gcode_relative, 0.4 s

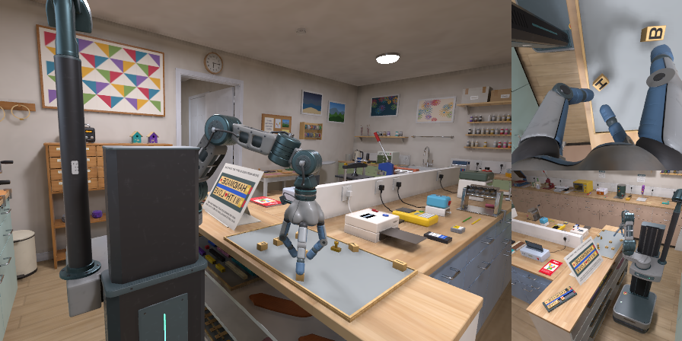R -359 -348 95, 0 0 -100, -76 -65 0, 22, tips 0 -20 156, 114 0 146, 0 21 156, -113 0 147. Base. Camera -827 182 417, 79 -60 -13, -60 -80 3

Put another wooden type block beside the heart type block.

G91 G1 X9.7 Y-8.7 Z-34.7 A0.0 B0.0 C0.0 S21.9
